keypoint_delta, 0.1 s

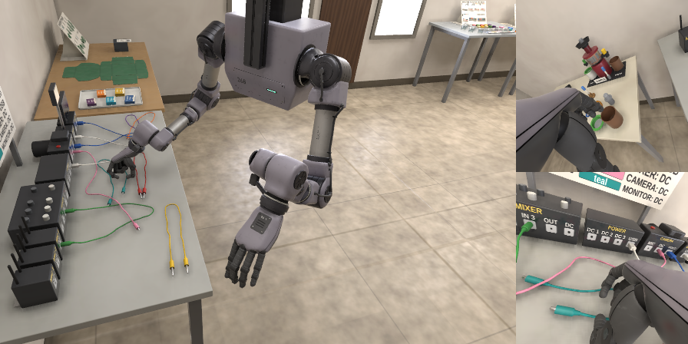R -489 874 1157, 4 96 -29, -99 7 10, 13, tips 15 27 108, 23 66 110, 5 43 74, -11 40 66, -27 38 60. L 18 635 556, 0 100 0, 60 0 80, 96, tips 15 12 123, 26 -106 124, 5 -106 125, -16 -106 122, -40 -102 103. Base. Camera 897, 4 57 82, 100 -6 0

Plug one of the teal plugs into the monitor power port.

R505500476495500496504500496t500500500i500500500m500500500r500500500l500500500 L500500500500500500500500500t500500500i500500500m500500500l500500500 B500500500
